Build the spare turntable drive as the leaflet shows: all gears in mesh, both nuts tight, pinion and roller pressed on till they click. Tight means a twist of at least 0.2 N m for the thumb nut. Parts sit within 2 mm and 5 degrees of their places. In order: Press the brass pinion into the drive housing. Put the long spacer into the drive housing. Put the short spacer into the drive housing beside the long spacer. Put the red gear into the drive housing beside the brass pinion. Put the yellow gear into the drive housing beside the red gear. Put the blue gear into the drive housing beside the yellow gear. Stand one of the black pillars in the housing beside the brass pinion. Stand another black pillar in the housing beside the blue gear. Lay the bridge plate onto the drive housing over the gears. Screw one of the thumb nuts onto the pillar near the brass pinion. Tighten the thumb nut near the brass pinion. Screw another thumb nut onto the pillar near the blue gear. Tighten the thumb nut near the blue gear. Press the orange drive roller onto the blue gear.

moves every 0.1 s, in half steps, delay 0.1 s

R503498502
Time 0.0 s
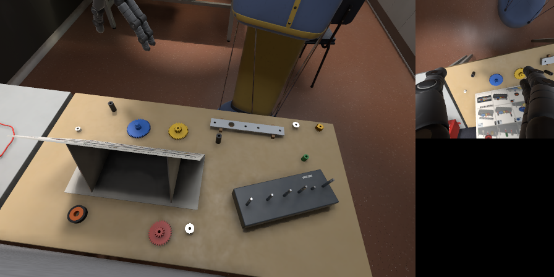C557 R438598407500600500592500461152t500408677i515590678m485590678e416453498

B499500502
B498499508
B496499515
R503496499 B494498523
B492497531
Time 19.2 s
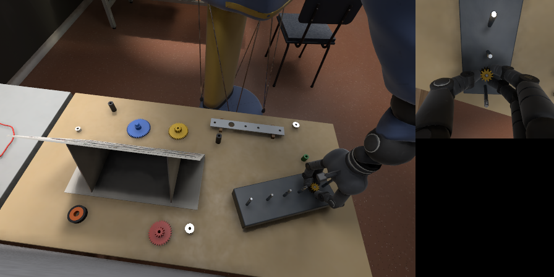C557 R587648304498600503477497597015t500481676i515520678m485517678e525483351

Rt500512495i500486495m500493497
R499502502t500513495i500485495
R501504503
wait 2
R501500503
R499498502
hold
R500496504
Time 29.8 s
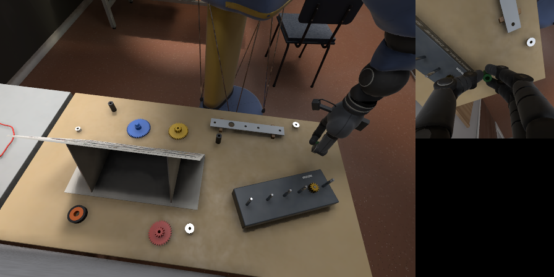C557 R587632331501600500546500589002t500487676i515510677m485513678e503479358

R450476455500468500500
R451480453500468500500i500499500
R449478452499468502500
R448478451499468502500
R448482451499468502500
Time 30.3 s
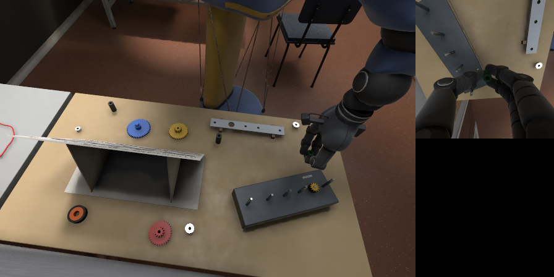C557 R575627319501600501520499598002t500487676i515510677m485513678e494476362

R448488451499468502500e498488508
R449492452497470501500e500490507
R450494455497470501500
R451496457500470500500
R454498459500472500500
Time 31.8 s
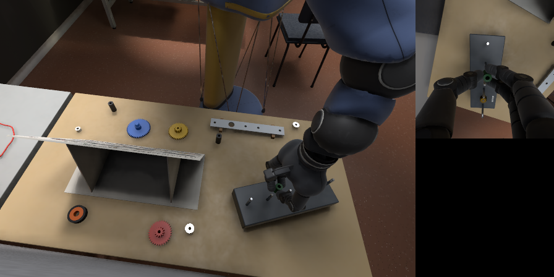C557 R550626296500600500476500597002t500487676i515510677m485513678e493473365

R502510501504500500500
R502516501507500500500
R501522503509500501500
R501522503507500500500
R501520503
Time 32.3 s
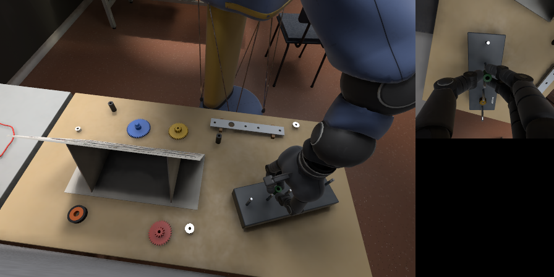C557 R551632295500600506476494597002t500487676i515510677m485513678e496477361

R499516502
R500510504
R500504504
hold
hold
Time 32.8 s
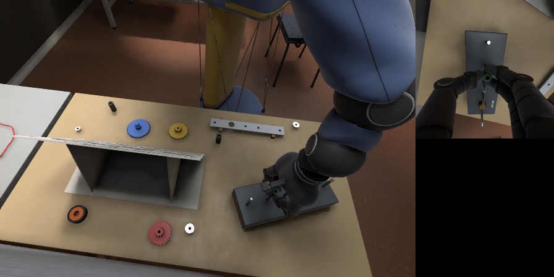C557 R551635295500600507476494597002t500487676i515510677m485513678e496480360

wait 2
R499498502
hold
R501500503
R501500503
R501500503
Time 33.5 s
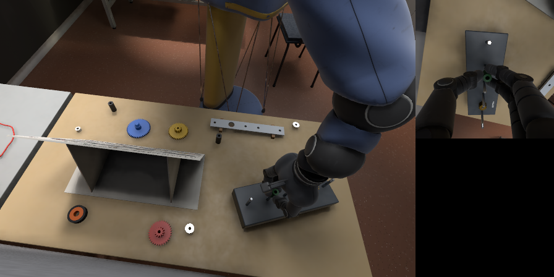C557 R551636295500600507476494597002t500487676i515510677m485513678e496480360

R501500503
R501502503i500500501m500490496
R501504503
R501504503
R501504503
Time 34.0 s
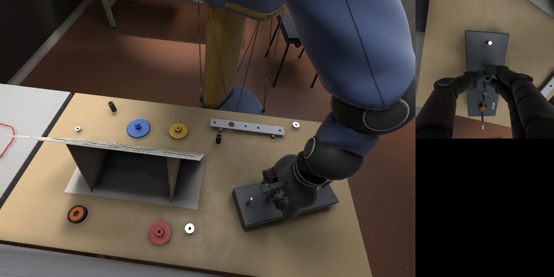C557 R551638295500600507476493597002t500487676i515510678m485513678e496481359

R501506503
R501508503
R501508503
R501506503
R501506503
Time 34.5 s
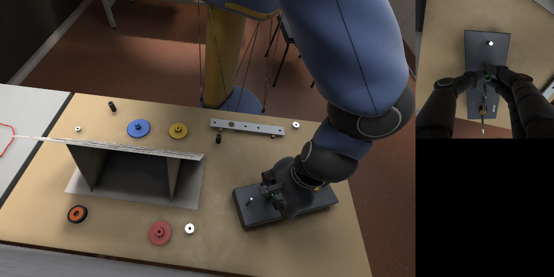C557 R551641295500600507476493597002t500487676i515510678m485513678e497483358

R501508503
R501510503
R501508503
R502508504
R502506504t500505498i500499499
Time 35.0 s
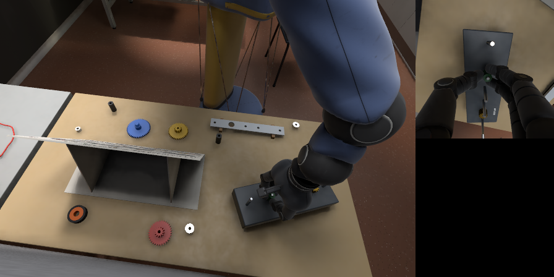C557 R551644295500600507476493597002t500487676i515510678m485513678e497485357

R502506504
R501494503
hold
hold
hold
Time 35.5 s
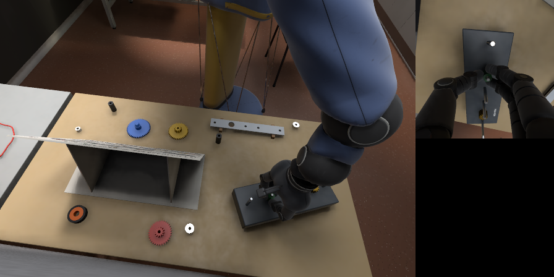C557 R551644295500600507476494597002t500487676i515510678m485513678e497485357

R501494503
hold
R501496503
R501498503
R501502503
R501506503
R500508504
R500506504
R501504503
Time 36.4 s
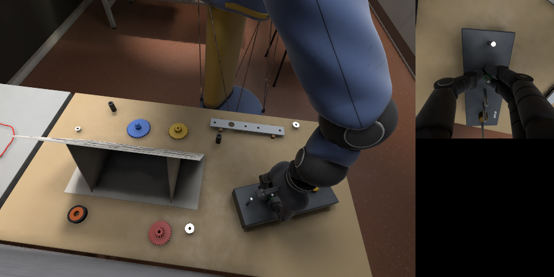C557 R551646295500600507476494597002t500487676i515510677m485513678e497487356

R501504503
R501502503
R501500503
R501500503
hold
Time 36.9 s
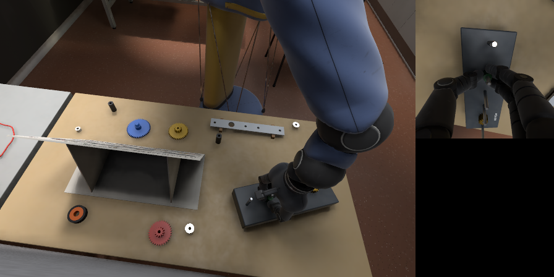C557 R551648295500600507476494597002t500487676i515510677m485513678e497488356

hold
hold
Rt500503499m500495498
Rt500501500i500499500m500499500
Rt500499500i500501500m500501500
Rt500497500i500503500m500503500
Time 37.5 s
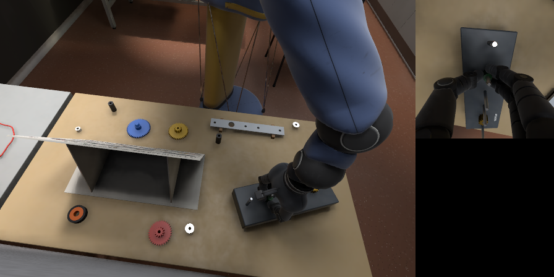C557 R551648295500600507476494597004t500486676i515511678m485514679e497488356

Rt500496500i500505500m500504500
Rt500492500i500510500m500508500
Rt500492500i500512500m500509499
Ri500511500m500506499
Ri500505500m500502500
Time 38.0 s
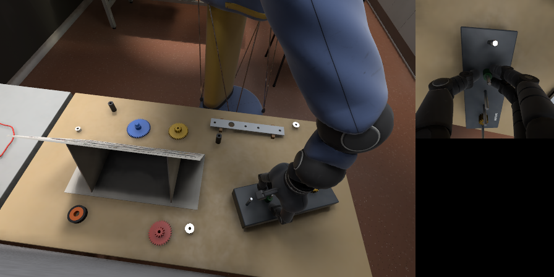C557 R551648295500600507476494597023t500477676i515523678m485523678e497488356

Ri500500501
Ri500498500
hold
Ri500499500
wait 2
R498482503
R498468503497500501500
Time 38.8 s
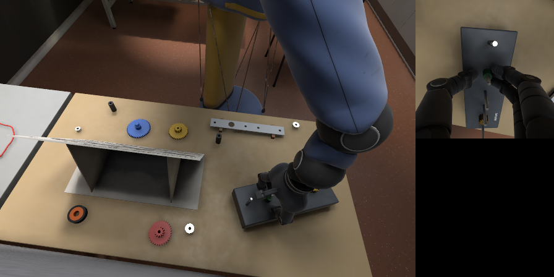C557 R551647295500600507476494597024t500476676i515523678m485523678e497487356

R500450504496500500500
R500438504496500500500
R499432502495500501500
R502434501495500501500
R501446503496500500500
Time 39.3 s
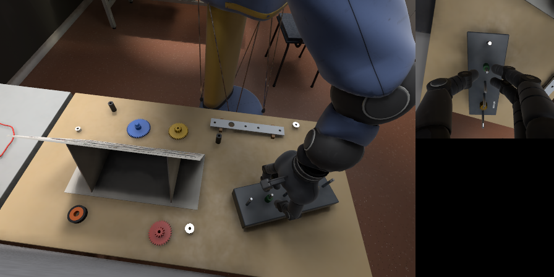C557 R551630295500600501476499597024t500476676i515523678m485523678e494477362

R499462502
R497480501
R499492502
hold
hold
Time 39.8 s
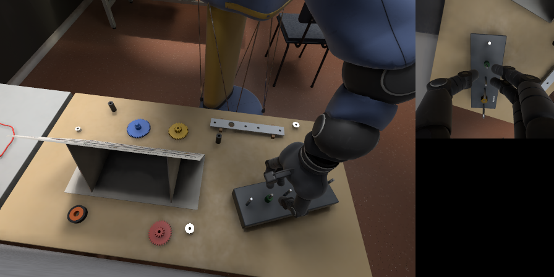C557 R551627295500600501477499597024t500476676i515523678m485523678e493474364

Rt500499501
Rt500490504i500510503m500510503
Rt500471507i500531506m500531506
Rt500451505i500548504m500548504
Rt500446498i500557497m500557497
Rt500459494i500541494m500541494
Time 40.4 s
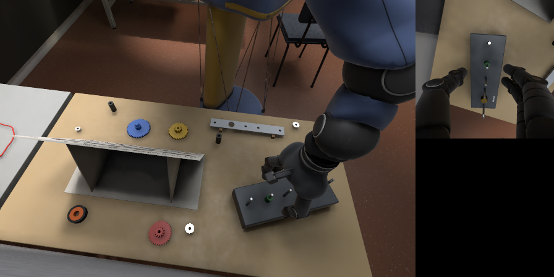C557 R551627295500600501476499597113t500431683i515567684m485567684e493474364

Rm500524494
Rt500490496
Ri500503499m500503499
R500496504t500502499i500497500m500496500
R498494515t500512500i500489500m500488500
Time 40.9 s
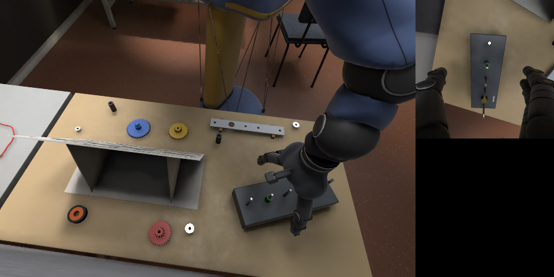C557 R551627295500600501477499597152t500410677i515588679m485588679e493474364

R496494527t500512500i500489500
R494494543497502501500t500511499i500490499m500490499
R491492555t500507499i500490499m500489499
R488490572500502500500t500506500i500489500m500489500e476486521
R485492581t500506500i500488500m500488500
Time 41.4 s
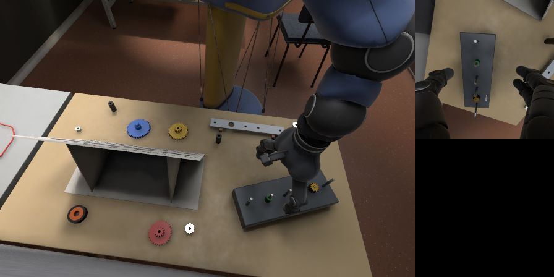C557 R549626307500600500478500598123t500425676i515571678m485570678e487470369

R483494592502504501500t500506500i500488500m500487500
R484492599t500507500i500489500m500488500
R483490601502504501500t500508500i500488500m500488500
R478490601t500508500i500488500m500488500
R468492595501502498500t500509500i500488499m500488497e470474540
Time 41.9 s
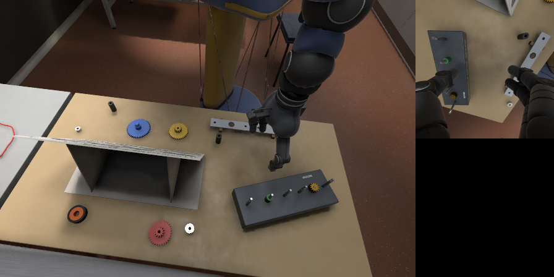C557 R543625335500600499481501598092t500437677i515552678m485551678e477463380

R453492584501504498500t500509500i500488493m500488491
R436494574t500510500i500488487m500487485
R423498564502502501500t500509500i500488484m500488485
R414500552502504501500t500510497i500489488m500489490
R409502537t500512490i500490494m500490496
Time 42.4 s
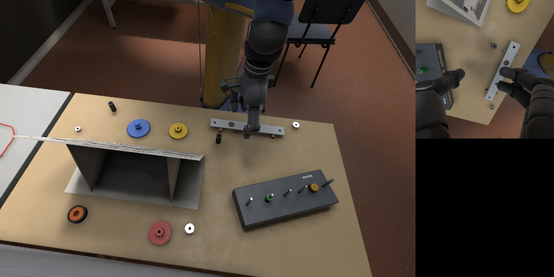C557 R526624351500600499484501599061t500450676i515534662m485533661e468455395

R404502525502504501500t500512486i500491498m500494499e477478544
R402502517t500512485i500494499m500495500
R400500513500502500500t500510490i500496500m500497500
R399502515500504500500t500508495i500498500
R399502515t500507499
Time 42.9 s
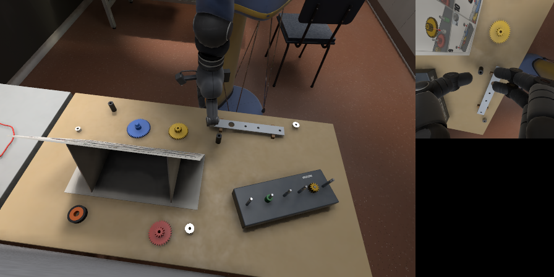C557 R497626356501600500487500599034t500469658i515525660m485525660e461449408

R401502514499504502500t500506500
R403502511t500497501i500499500m500499500
R405502512501504503500t500502500
R404502514t500502500
R404502518500504500500
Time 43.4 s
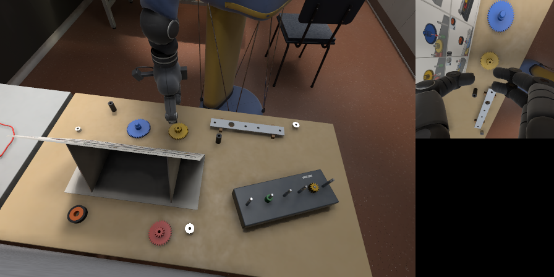C557 R470627359500600500490500600029t500473659i515524660m485524660e456447417

R404502518i500501500
R404502518499502502500
R404502518499504502500
R406502515499504502500m500501500
R406502515499504502500
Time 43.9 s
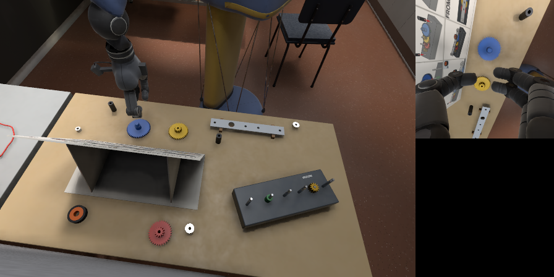C557 R446629363501600500493500600028t500474659i515525660m485524660e451447424

R405504512
R402508510501504503500
R402510505
R402512501500504500500
R403512499
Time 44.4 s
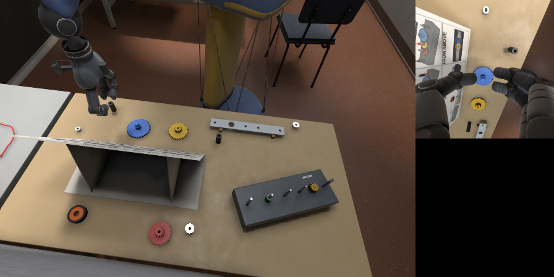C557 R419632365501600500497500600028t500474659i515525660m485525660e446452425

R405514493499504502500
R405514488
R407520489499502502500
R410528491499504502500e464562479
R430542494e463568476
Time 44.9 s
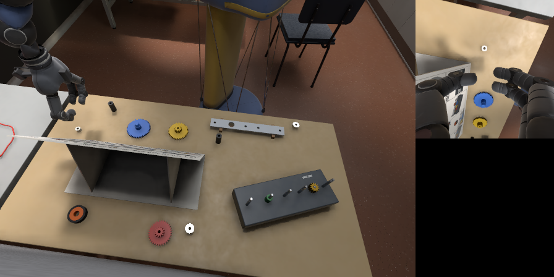C557 R391639362501600500500500600028t500474659i515525660m485525660e438464421

R452556495499502502500e469570470
R479560497499502502500e476566470
R497552498500504504500e483554474
R505540499
R507526500
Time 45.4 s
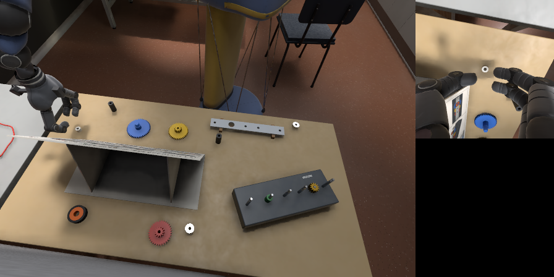C557 R386652361500600500502500600028t500474659i515525660m485525660e433476417

R503512502
R502502501
hold
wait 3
R504496500
hold
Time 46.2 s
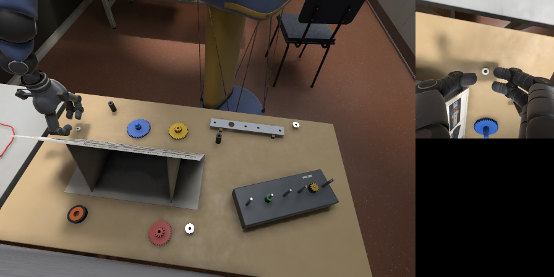C557 R386655361500600500502500600028t500474659i515525660m485525660e433478416

R503496499
hold
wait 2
R503500502
R504504500
R503506499
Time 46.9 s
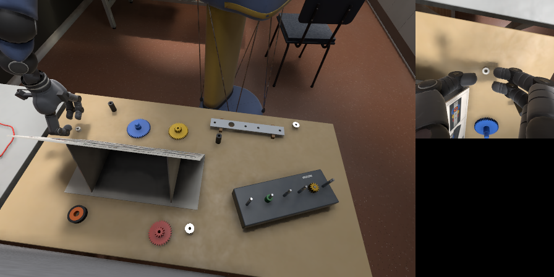C557 R387655361500600500502500600028t500474659i515525660m485525660e432478415

R503508499
R503508499
R504508500
R504508500
R504508500
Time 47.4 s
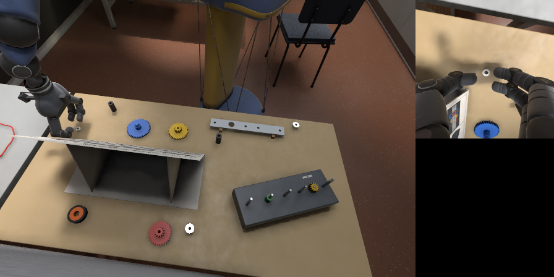C557 R387658361500600500502500600028t500474659i515525660m485525660e432480414

R503508499
R503508499
R503508499
R502508501
R503508502
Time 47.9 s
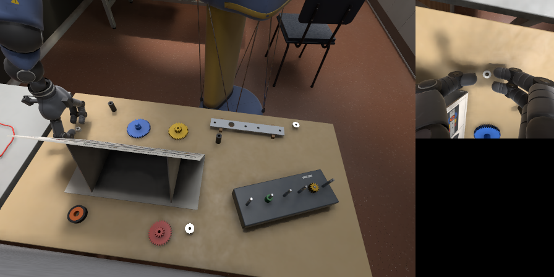C557 R387661360500600500502500600028t500474659i515525660m485525660e431483413

R504508500
R503508499
R502508501
R502506501
R502504501
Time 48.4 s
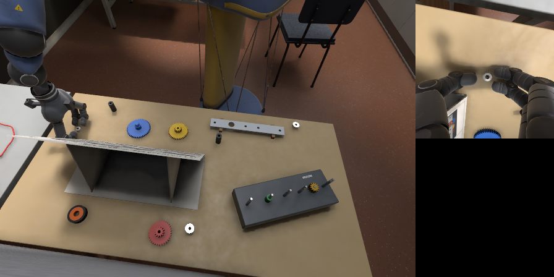C557 R387664360500600500502500600028t500474659i515525660m485525660e431485412

hold
R502500501
hold
R502500501
hold
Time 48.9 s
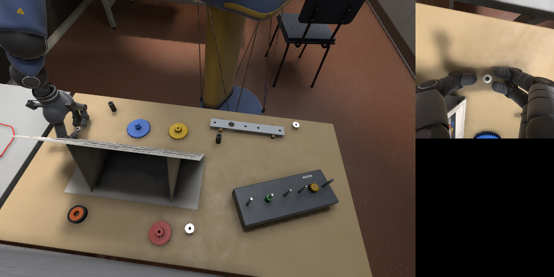C557 R387665360500600500502500600028t500474659i515525660m485525660e431486412

R503500502
hold
R503500502
R502496501
hold
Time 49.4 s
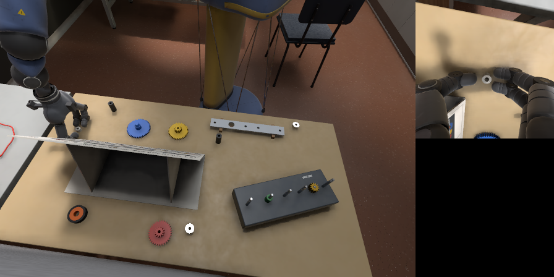C557 R387666361500600500502500600028t500474658i515525660m485525660e431486411

hold
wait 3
Rt500505500i500495500m500495500
hold
Ri500495500
Rt500503500i500495500m500495500
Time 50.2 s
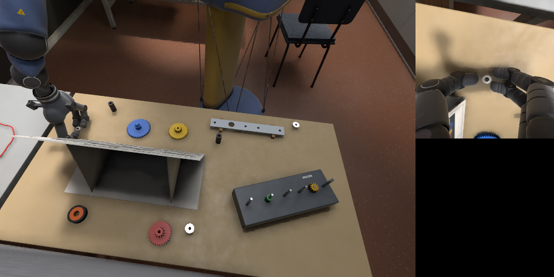C557 R387666360500600500502500600019t500478658i515520660m485520660e431486412

Ri500495500m500495500
Rt500503500i500495500m500495500
Rt500503500i500495500m500495500
Rt500504500i500495500m500495500
Rt500504500i500495500m500495500
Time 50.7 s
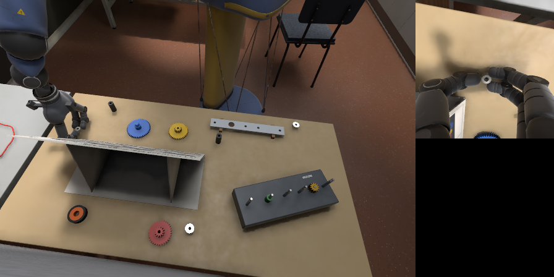C557 R387666360500600500502500600009t500482659i515514660m485514660e431486412

Rt500504500i500495500m500495500
R504498500t500500499i500499500m500499500
Rt500501498i500499499m500499499
Rt500502498i500499498m500499498
R502498501t500502499m500499499
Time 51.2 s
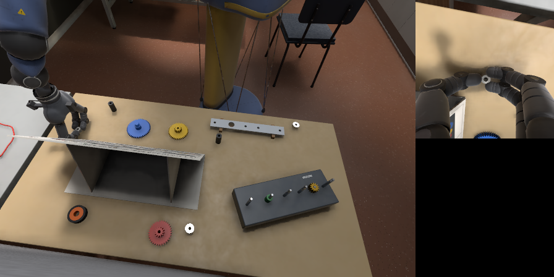C557 R387666360500600500502500600006t500483658i515511660m485512660e431486411

hold
Ri500499500
hold
R502498501
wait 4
Rt500503499i500498499m500498499
hold
hold
R502496501
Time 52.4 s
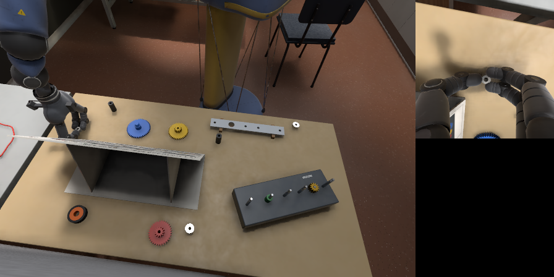C557 R387666360500600500502500600005t500484658i515511660m485512660e431486411

R503492502
R503484502
R502478501
R502478501
R503478499
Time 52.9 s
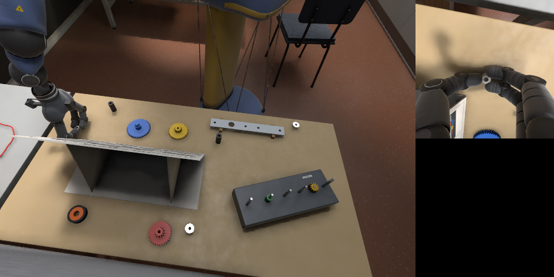C557 R387663361499600500502500600005t500484658i515511660m485512660e431483413

R503478499
R502480501
hold
R502494501
hold
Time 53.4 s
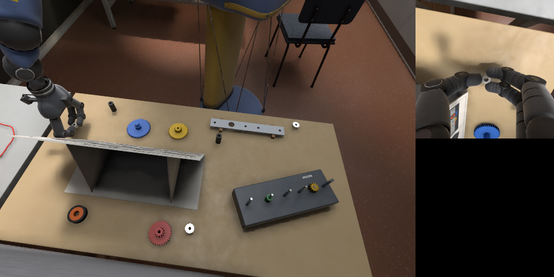C557 R387659360499600500502500600005t500484658i515511660m485512660e432481413

hold
R502486501
R503472499
R503458499500498500500
R503446499
R509436501
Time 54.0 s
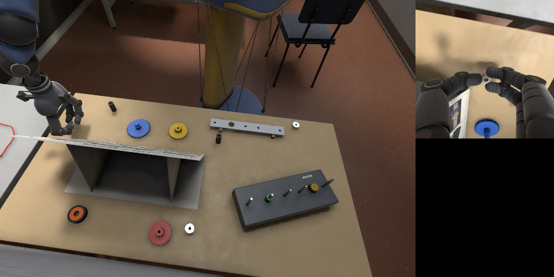C557 R387652360499600500501500600005t500484658i515511660m485512660e434475415

R521430503500498500500
R544436507501496498500e518458517
R566448511i500497499
R579464511500498500500
R585476513500496500500
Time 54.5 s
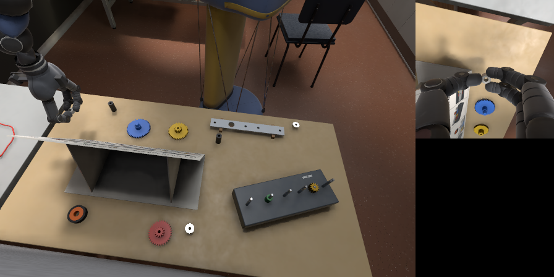C557 R400637362499600499499500600005t500484658i515511660m485512660e441461421

R589482510
R588482507501498498500i500498499
R590482504501496498500t500502499
R591484500
R590488497501498498500m500498500
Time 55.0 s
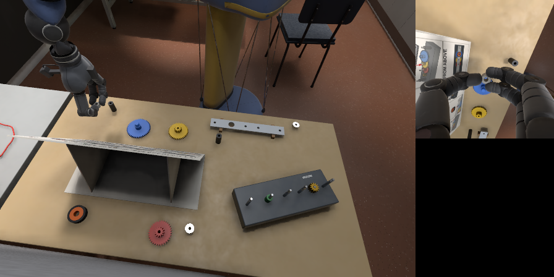C557 R421633364499600500496500600005t500484658i515511660m485512660e447452423

R589488499501498498500
R591490495499496497500e508498491
R591492491e506502485
R592494489500496500500e509506477
R592496489e511508474
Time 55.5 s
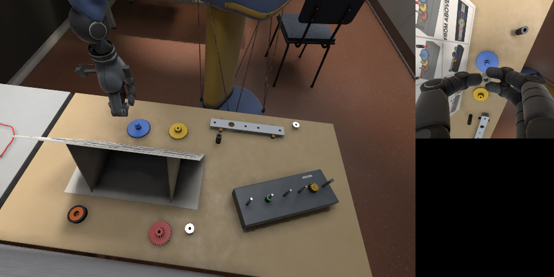C557 R447631361500600500493500600005t500484658i515511660m485512660e451449421

R592498489501498498500
R593496492501496498500
R592494493
R589492494500498500500
R590492492499498497500
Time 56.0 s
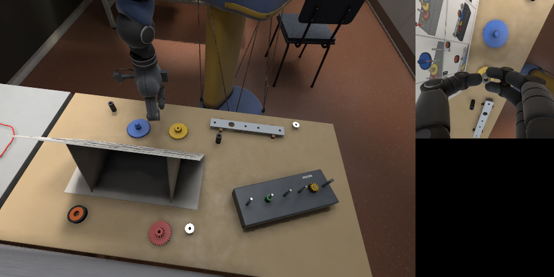C557 R470631359500600500491500600005t500484658i515511660m485512660e455449415

R587494490499496497500
R586494492
R587492493500498500500
R589492490500496500500
R589494490
